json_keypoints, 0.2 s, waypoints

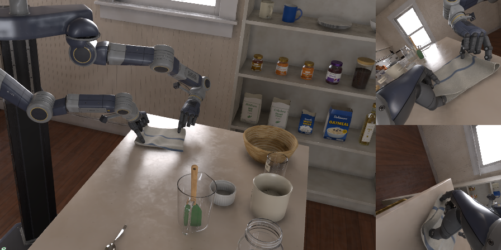R 221 400 15, 19 38 -91, -93 38 -4, 54, tips 11 4 124, 16 102 123, 7 44 68, -10 41 60, -21 41 54. L 253 566 26, 17 -37 -91, -73 57 -37, 21, tips 15 -22 124, 15 -72 125, 6 -43 74, -10 -40 65, -22 -39 59. Camera 1602 -217 904, -75 46 -48, 48 87 7
{"right": {"points": [198.6, 354.5, 123.4, 255.8, 386.0, 16.0, 186.8, 413.9, 13.3], "thumb": [11.2, 3.6, 124.1], "index": [16.2, 102.0, 123.1], "middle": [6.6, 44.1, 67.5], "ring": [-9.6, 41.4, 59.8], "little": [-21.4, 40.5, 54.3]}, "left": {"points": [232.3, 610.9, 135.9, 237.6, 578.0, 18.8, 267.6, 554.4, 34.0], "thumb": [15.4, -21.6, 124.3], "index": [15.0, -72.0, 125.0], "middle": [6.3, -43.4, 73.8], "ring": [-10.2, -40.5, 65.5], "little": [-21.6, -39.0, 59.5]}}

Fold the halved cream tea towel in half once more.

{"right": {"points": [198.7, 354.7, 122.8, 253.7, 387.0, 15.4, 189.4, 413.0, 12.7], "thumb": [11.3, 3.6, 124.1], "index": [21.2, 91.3, 125.5], "ring": [-9.7, 41.3, 59.0], "little": [-21.1, 40.5, 54.4]}, "left": {"points": [232.3, 611.0, 133.8, 235.8, 579.4, 15.9, 269.2, 553.3, 32.7], "thumb": [13.1, -16.7, 125.1], "index": [15.1, -72.2, 124.8], "middle": [6.3, -43.6, 74.1], "ring": [-10.4, -40.3, 65.5], "little": [-20.6, -39.2, 59.5]}}
